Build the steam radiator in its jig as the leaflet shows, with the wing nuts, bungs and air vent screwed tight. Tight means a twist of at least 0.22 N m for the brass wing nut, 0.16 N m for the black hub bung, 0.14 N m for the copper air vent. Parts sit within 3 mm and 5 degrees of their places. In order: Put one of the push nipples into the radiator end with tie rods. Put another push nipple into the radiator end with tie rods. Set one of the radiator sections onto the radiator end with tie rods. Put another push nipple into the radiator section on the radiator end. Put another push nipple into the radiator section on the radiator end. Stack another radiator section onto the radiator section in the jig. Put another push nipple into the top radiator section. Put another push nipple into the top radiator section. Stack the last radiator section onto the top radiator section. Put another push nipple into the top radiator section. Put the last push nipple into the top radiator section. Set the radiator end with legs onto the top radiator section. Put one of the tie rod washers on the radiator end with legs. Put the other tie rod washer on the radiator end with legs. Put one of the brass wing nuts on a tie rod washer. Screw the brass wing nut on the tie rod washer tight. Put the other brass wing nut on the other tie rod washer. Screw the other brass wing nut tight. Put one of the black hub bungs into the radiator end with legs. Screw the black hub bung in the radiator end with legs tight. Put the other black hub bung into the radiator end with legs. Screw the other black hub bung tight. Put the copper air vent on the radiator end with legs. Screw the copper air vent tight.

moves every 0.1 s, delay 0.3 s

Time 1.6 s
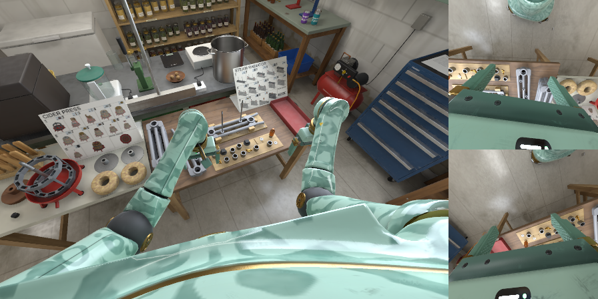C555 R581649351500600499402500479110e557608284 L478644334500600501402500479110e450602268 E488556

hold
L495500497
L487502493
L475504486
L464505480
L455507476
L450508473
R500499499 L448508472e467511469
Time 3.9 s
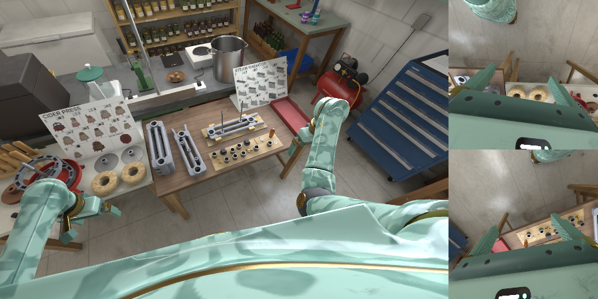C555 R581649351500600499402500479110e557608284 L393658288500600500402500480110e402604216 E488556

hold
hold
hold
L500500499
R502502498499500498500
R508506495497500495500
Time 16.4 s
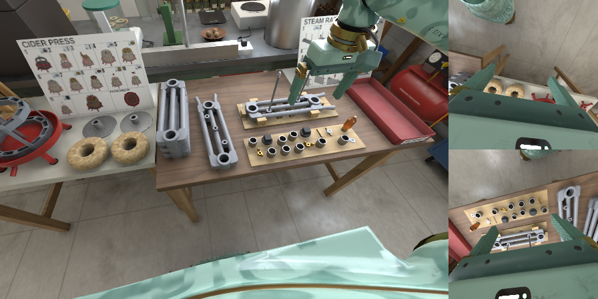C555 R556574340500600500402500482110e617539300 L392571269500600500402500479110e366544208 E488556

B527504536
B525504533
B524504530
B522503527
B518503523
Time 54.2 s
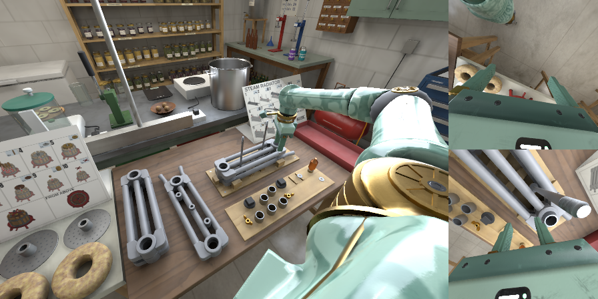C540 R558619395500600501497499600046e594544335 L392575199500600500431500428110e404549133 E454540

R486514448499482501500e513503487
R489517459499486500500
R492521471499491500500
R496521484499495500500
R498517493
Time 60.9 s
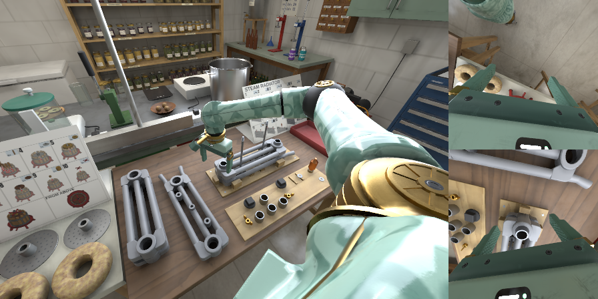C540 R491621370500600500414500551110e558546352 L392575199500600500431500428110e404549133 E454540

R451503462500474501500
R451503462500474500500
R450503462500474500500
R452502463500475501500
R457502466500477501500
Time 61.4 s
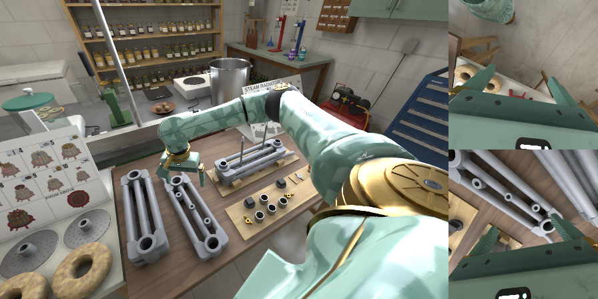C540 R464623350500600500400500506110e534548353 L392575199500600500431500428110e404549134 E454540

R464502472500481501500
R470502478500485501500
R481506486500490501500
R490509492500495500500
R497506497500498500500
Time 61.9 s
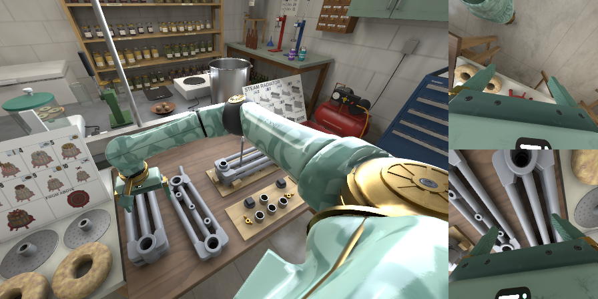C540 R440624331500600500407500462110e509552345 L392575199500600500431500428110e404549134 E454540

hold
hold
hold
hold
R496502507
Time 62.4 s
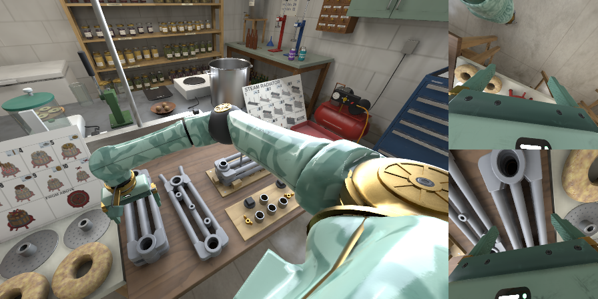C540 R434627327501600500412501453110e503555341 L392575199500600500431500428110e404549133 E454540

R492505514
R490508519
R490511521
R492514516
R495516508500500501500
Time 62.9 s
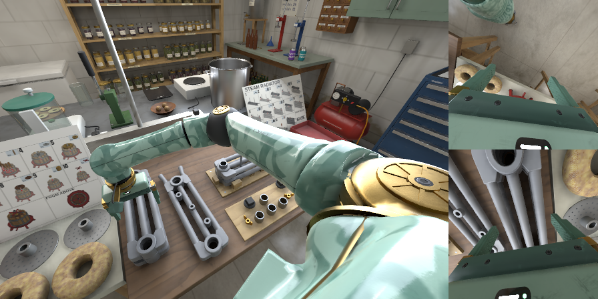C540 R432629331500600500412500453110e502556340 L392575199500600500431500428110e404549134 E454540

R498516503
R500514501
hold
R500502500
hold
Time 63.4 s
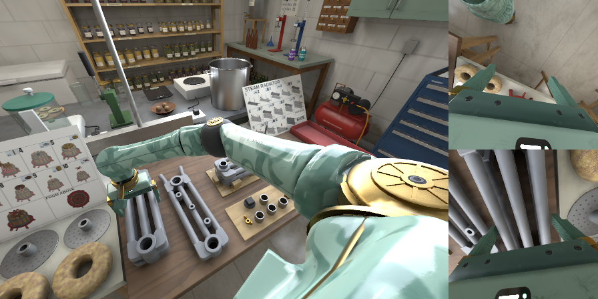C540 R429637336500600499412500453110e498561336 L392575199500600500431500428110e404549134 E454540

hold
R501499499500500500475
hold
hold
hold
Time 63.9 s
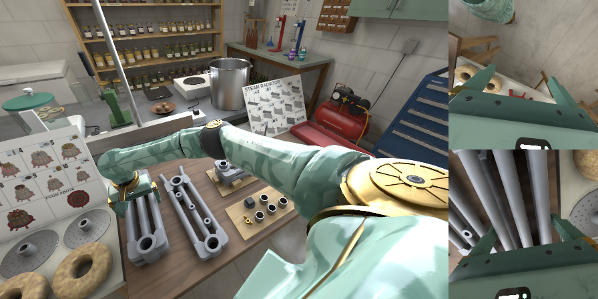C540 R429638336500600500412500453107e498562336 L392575199500600500431500428110e404549134 E454540

R500498500
R501491500500501500500
R503484502
R507477507500504500500
R514474513500507501500
R522469520500511501500
R529467526500513500500
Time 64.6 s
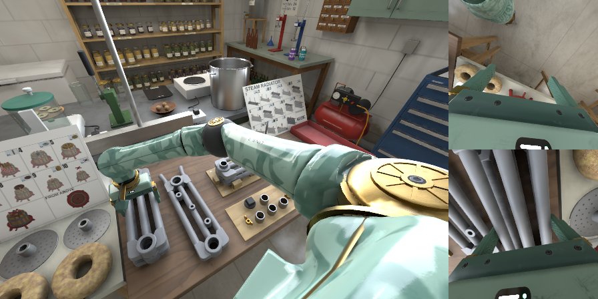C540 R430636337501600500411500454100e500561336 L392575199500600500431500428110e405549133 E454540

R532468530500515500500
R534471531500516500500
R535470532500517500500
R535470531500517500500e534480513
R535469531501516500500e533481510
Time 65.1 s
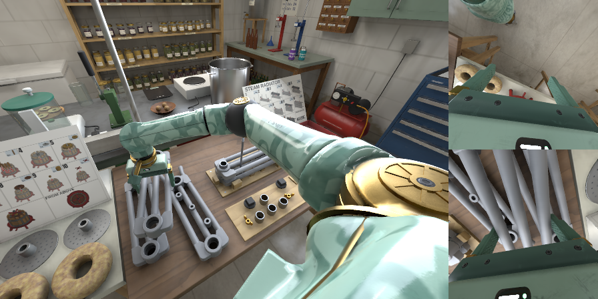C540 R444623349500600500403500477100e513553346 L392575199500600500431500428110e405549133 E454540

R536469530501516500500e533482508
R537469529500517501500e534483506
R538470527500517500500e533485504
R539469526501517500500e533485502
R540468525501517500500e534486500
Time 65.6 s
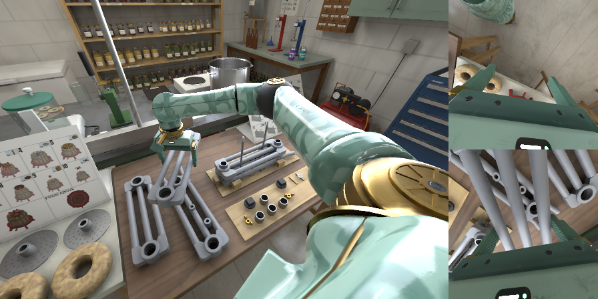C540 R463611366500600500400500509100e532544352 L392575199500600500431500428110e404549133 E454540

R541468522500516501500e535486498
R542469520500516501500e533488497
R544469518501517500500e534490495
R544469516501517500500e534492493
R544470515500516500500e531492492
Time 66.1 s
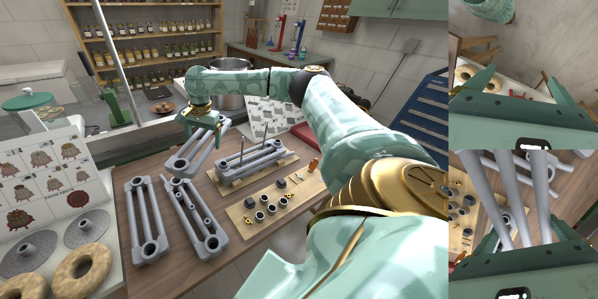C540 R484598379500600499408500540100e550538353 L392575199500600500431500428110e404549133 E454540

R544470515500516500500e529492491
R544470515501516500500e528495490
R544470514501517500500e526496491
R540473512500515500500e521497491
R536478511500513500500e517499492
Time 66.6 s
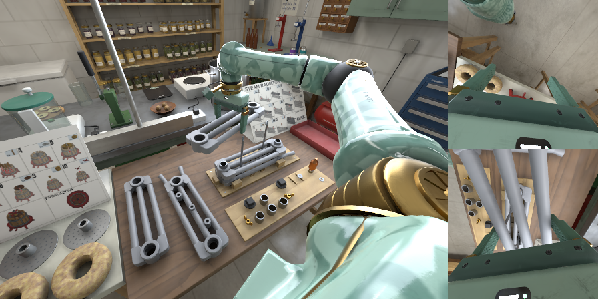C540 R508586388500600499426501567100e568534349 L392575199500600500431500428110e404549133 E454540

R530490510501511500500e514502493
R523503508501509500500e512505494
R515514504500506500500e509506496
R508517501500503500500e506505497
R504514500e503503498
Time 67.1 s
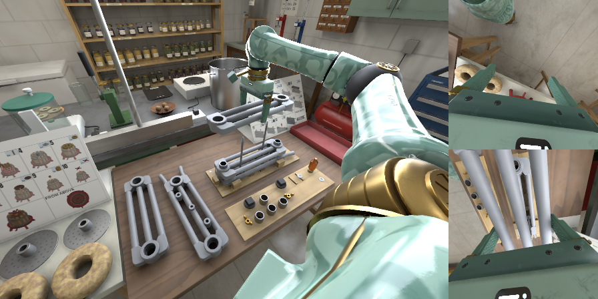C540 R528580395500600500446500584100e578534345 L392575199500600500431500428110e404549133 E454540

R501508499
R500500499
hold
hold
hold
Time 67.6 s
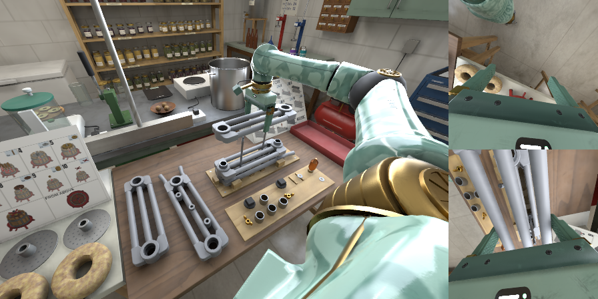C540 R531590396501600500449500586100e581537343 L392575199500600500431500428110e404549133 E454540

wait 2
R499493498
R499493497
hold
R500493498
hold
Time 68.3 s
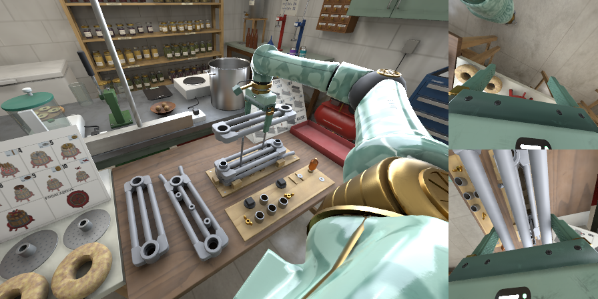C540 R531590396501600500449500586100e581537343 L392575199500600500431500428110e404549133 E454540

hold
R501501497
R503510496
R503520496
R501528497
R500532498500501500500
R500533498
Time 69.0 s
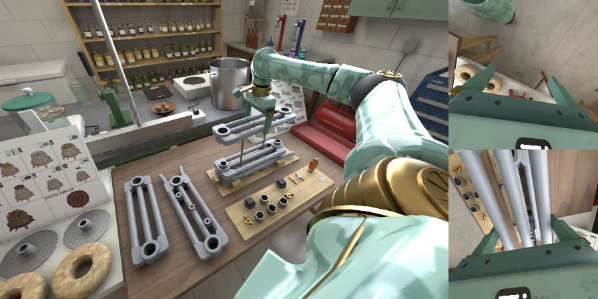C540 R531593395500600500449500586100e582538343 L392575199500600500431500428110e404549133 E454540

R501528498
R501522498
R500514498
R500508499
R500501499
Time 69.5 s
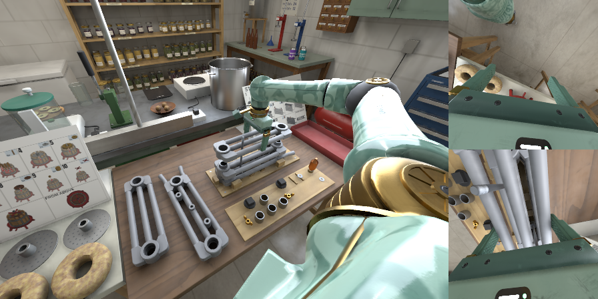C540 R532612394500600500449500586100e581542344 L392575199500600500431500428110e404549133 E454540

hold
hold
R501498498
R500503499
R500505499
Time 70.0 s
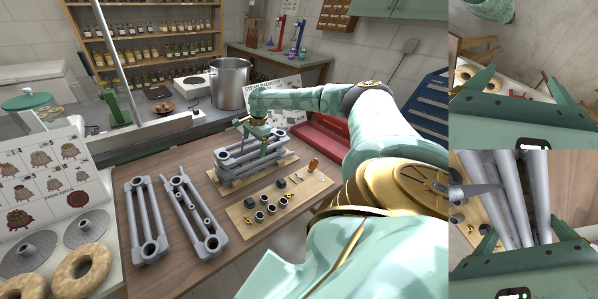C540 R532619395500600500450500586100e580543344 L392575199500600500431500428110e404549133 E454540

R500504499
R501504498
R500503498
R500499499500500500500
hold
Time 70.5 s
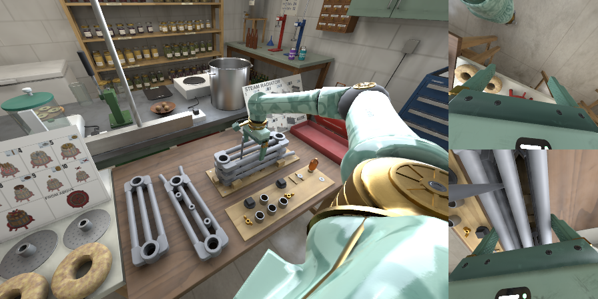C540 R532624395500600500449500586100e579544345 L392575199500600500431500428110e404549133 E454540

hold
R500494499500500500500
hold
hold
hold
R500499499500500500514
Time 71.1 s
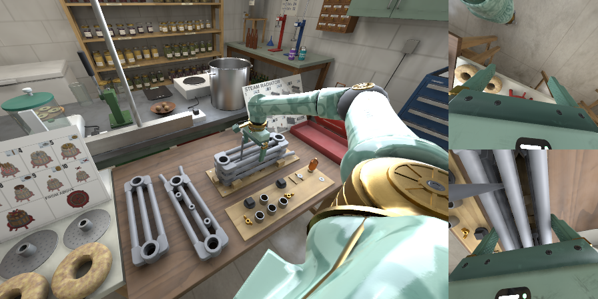C540 R532625395500600500449500586100e579545345 L392575199500600500431500428110e404549133 E454540

hold
hold
hold
hold
R501493499
R501484498
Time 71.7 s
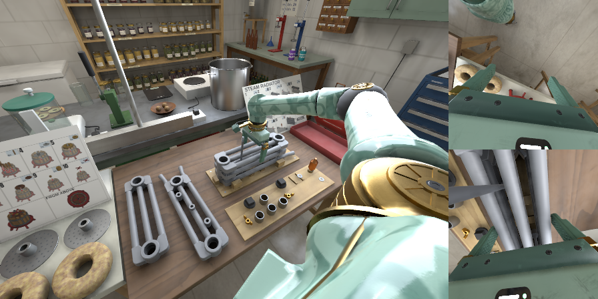C540 R531625395500600500449500586110e578545346 L392575199500600500431500428110e404549134 E454540

R503474494
R506467489500500500460
R511474477500501500460
R516488464499501500460
R522502454499502500476
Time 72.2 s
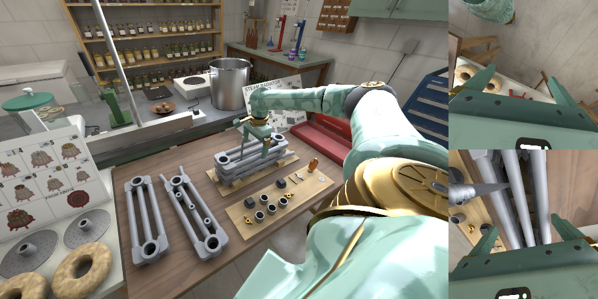C540 R532617393500600501449500586107e581544344 L392575199500600500431500428110e404549133 E454540

R525511448
R527515444499502500500
R526516443499502500500e533504463
R525519445499502500500e530504461
R523523449499502500500e523503465
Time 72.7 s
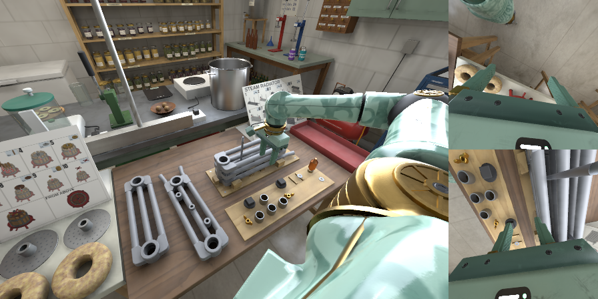C540 R543615371500600501451499587046e598543332 L392575199500600500431500428110e404549133 E454540

R518527462
R511531475499501500500
R505528487
R502521495
R501511499
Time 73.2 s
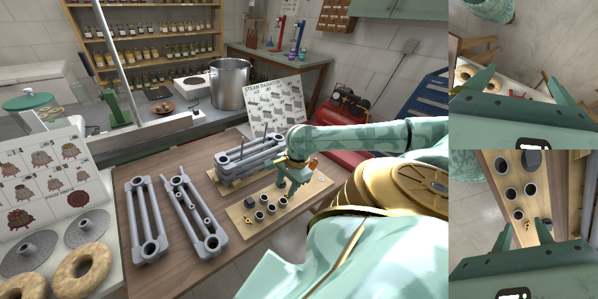C540 R554627347500600501454499589046e612544314 L392575199500600500431500428110e404549134 E454540

R501503499
hold
hold
R500500500
hold
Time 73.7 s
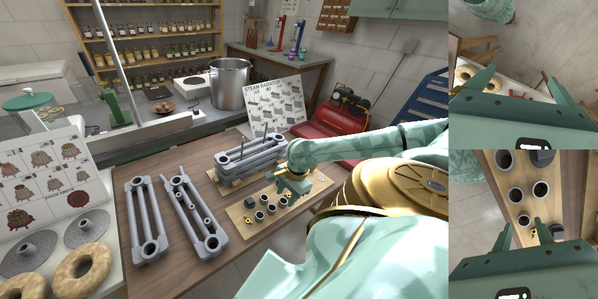C540 R555635344500600500454500589046e611544315 L392575199500600500431500428110e404549134 E454540

R500502500
R500509501
R500515502
R500515501
R500511500
R500505500
R500501500500501500460
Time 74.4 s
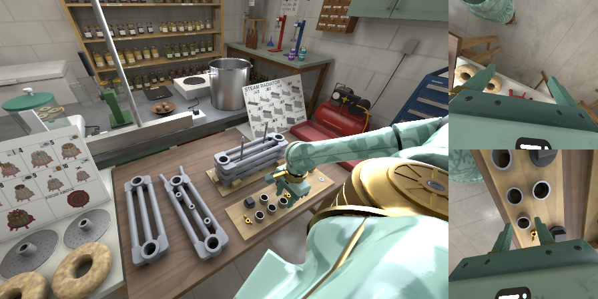C540 R555639345500600500454500589046e610545317 L392575199500600500431500428110e404549134 E454540

R500500500500501500460
R500500500500500500460
hold
R500496500
R500488500
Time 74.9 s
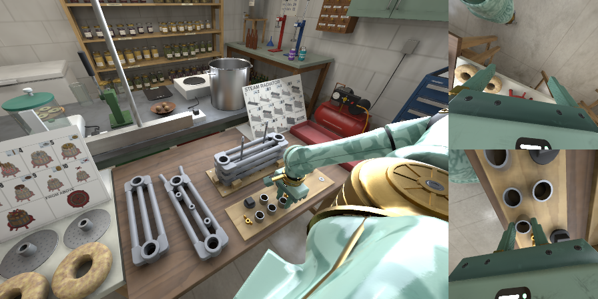C540 R555642345500600500455500589032e608545319 L392575199500600500431500428110e404549134 E454540

R500477501
R501464503
R502457510
R503457523
R504463536e497499505
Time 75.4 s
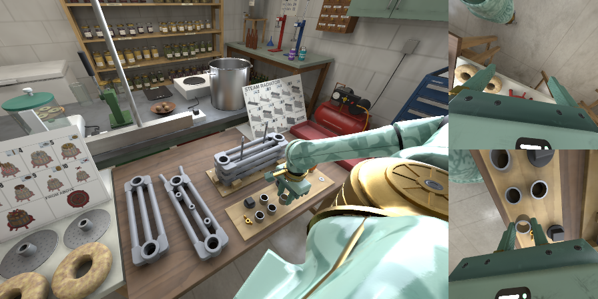C540 R555635345500600500455500589032e610544317 L392575199500600500431500428110e404549133 E454540

R505473548e492504514
R506482555
R506486557
R506487557
R507487557
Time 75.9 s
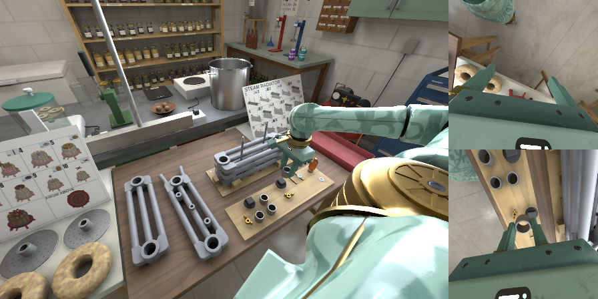C540 R557616363500600499455501589032e611542316 L392575199500600500431500428110e404549134 E454540

R507488557
R506489555
R505490549
R505491542
R504493533502500500500
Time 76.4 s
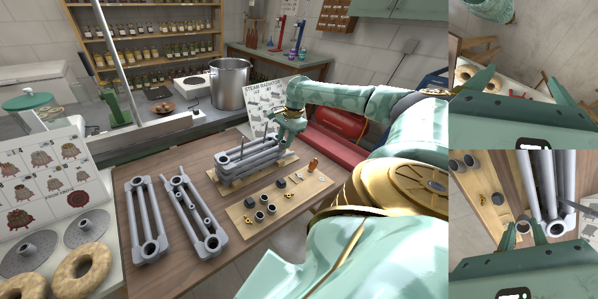C540 R561609394500600498455501589032e599542331 L392575199500600500431500428110e404549133 E454540

R503495523
R502496515
hold
R501499502
hold
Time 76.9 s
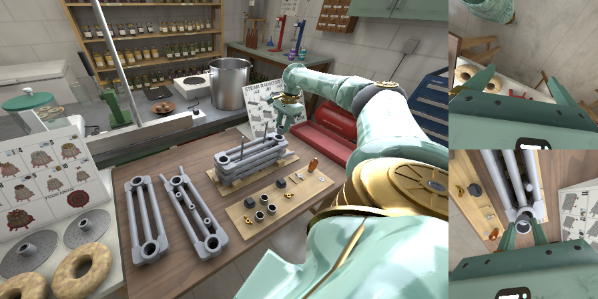C540 R563605412499600499455500589032e584543342 L392575199500600500431500428110e404549133 E454540

hold
hold
R500500500
R500501501
hold
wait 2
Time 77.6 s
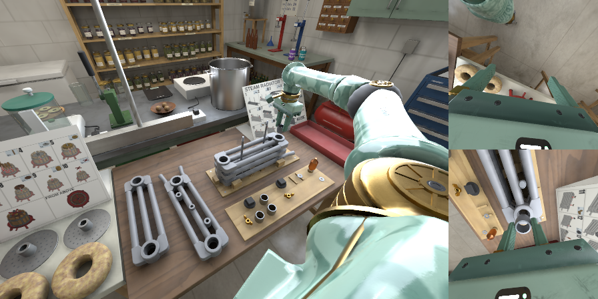C540 R563605413500600500455500589032e582543343 L392575199500600500431500428110e404549133 E454540

R501507500
R501515500
R501518499
R501518499
R501515500e497500501
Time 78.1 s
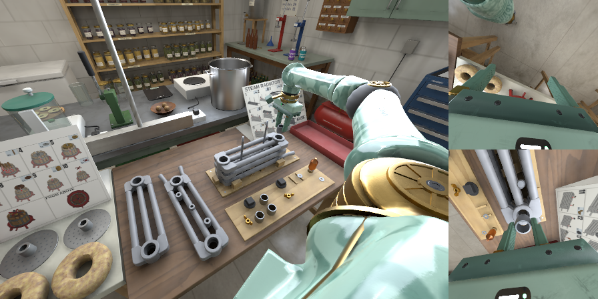C540 R563607413500600500455500589032e582543344 L392575199500600500431500428110e404549134 E454540

R501512500
R500506500
R501503500500500499514
hold
R500501500
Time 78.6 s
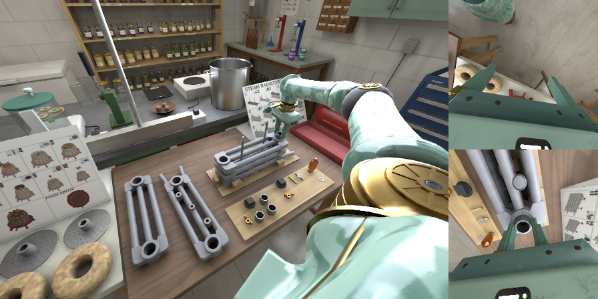C540 R563616413500600500455500589032e580545345 L392575199500600500431500428110e404549134 E454540

hold
R500498500
R500490499
R499481497500499501500
R496477491500497501500
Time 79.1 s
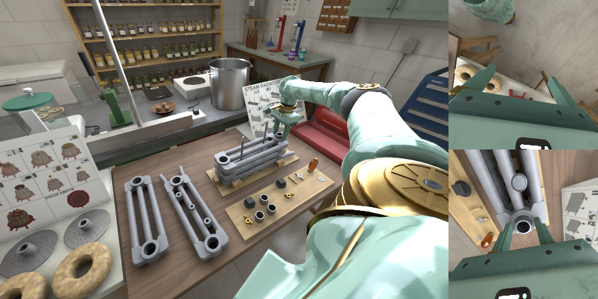C540 R563616413501600500455500589046e580545345 L392575199500600500431500428110e404549134 E454540

R494480482500494500500
R489492469500489500500
R485505458500485500500
R481512449499483500500
R479514444499481500500
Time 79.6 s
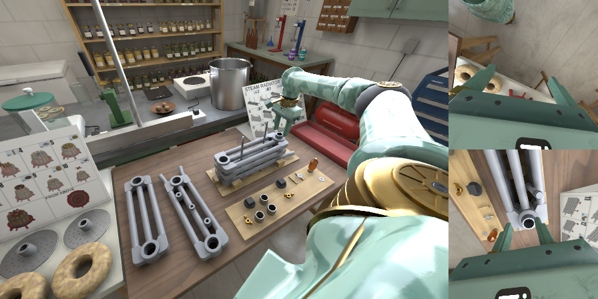C540 R561608408500600501449499586046e586543341 L392575199500600500431500428110e404549133 E454540

R478515442499480500500
R479516443499480500500
R479516442499480500500
R479516442499481501500e510502491
R479519445499481501500e504503495
